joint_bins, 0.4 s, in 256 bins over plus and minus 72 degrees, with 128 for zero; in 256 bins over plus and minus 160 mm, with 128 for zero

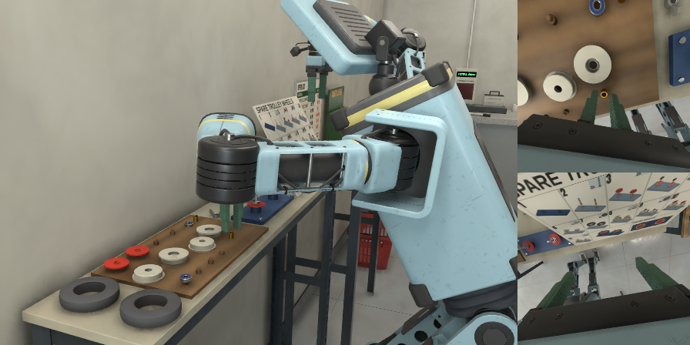R joints 17 129 44 113 -44 97 -135, 365 -300 285, 0 0 -100, 0 -100 0, 110. L joints 123 55 -92 127 -87 90 -138, 407 224 32, 0 0 -100, -50 -86 0, 22. Torso joints 380. Base. Camera -41 1190 421, 36 -90 -24, -93 -38 2

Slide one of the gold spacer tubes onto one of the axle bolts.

128 128 128 128 128 128 128 255 125 128 127 128 125 126 128 50 128 128 128 128
